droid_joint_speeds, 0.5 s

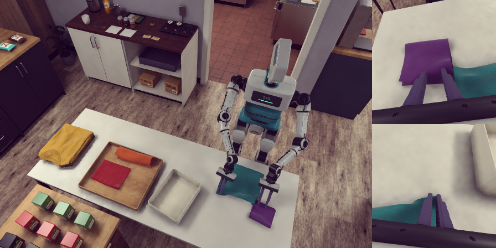R joints 74 3 -104 37 55 -44 67, 743 -113 18, 62 -8 -78, -15 -99 -2, 10. L joints 44 16 -43 63 17 -54 33, 716 186 20, 67 -1 -74, -2 -100 0, 38. Torso joints 400. Base. Camera 1559 -15 1721, -59 -25 -77, -39 92 -1

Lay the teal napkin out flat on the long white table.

[0.00, 0.03, 0.01, 0.01, 0.00, 0.01, -0.01, 0.92, 0.02, -0.05, 0.01, -0.06, -0.08, -0.02, 0.09, 0.70, 0.000, 0.000, 0.000, 0.000]
